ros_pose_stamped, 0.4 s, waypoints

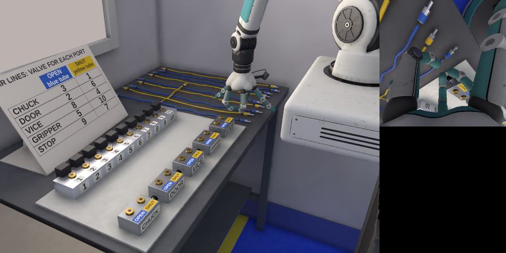R 429 -316 906, -1 0 -100, 9 100 0, 21, tips 0 -19 132, 112 -36 130, 11 14 133, -11 14 133, -113 -37 129. Base. Camera 56 757 1442, 42 -77 -47, -88 -47 -1
pose: {position: {x: 0.4287, y: -0.3163, z: 0.9059}, orientation: {x: -0.044, y: -0.999, z: -0.001, w: 0.005}}
gripper: {position: 0.0206}
thumb: {thumb_x: 0.0000, thumb_y: -0.0186, thumb_z: 0.1325}
index: {index_x: 0.1120, index_y: -0.0362, index_z: 0.1301}
middle: {middle_x: 0.0109, middle_y: 0.0145, middle_z: 0.1328}
ring: {ring_x: -0.0110, ring_y: 0.0144, ring_z: 0.1328}
little: {little_x: -0.1134, little_y: -0.0367, little_z: 0.1287}
base: {forward: 0.0000, left: 0.0000, turn_left: 0.000}

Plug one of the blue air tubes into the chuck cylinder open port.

pose: {position: {x: 0.4319, y: -0.3183, z: 0.9056}, orientation: {x: -0.048, y: -0.999, z: 0.000, w: -0.001}}
gripper: {position: 0.0209}
thumb: {thumb_x: 0.0000, thumb_y: -0.0186, thumb_z: 0.1323}
index: {index_x: 0.1124, index_y: -0.0364, index_z: 0.1287}
middle: {middle_x: 0.0109, middle_y: 0.0144, middle_z: 0.1329}
ring: {ring_x: -0.0110, ring_y: 0.0144, ring_z: 0.1329}
little: {little_x: -0.1129, little_y: -0.0367, little_z: 0.1286}
base: {forward: 0.0001, left: -0.0001, turn_left: 0.000}
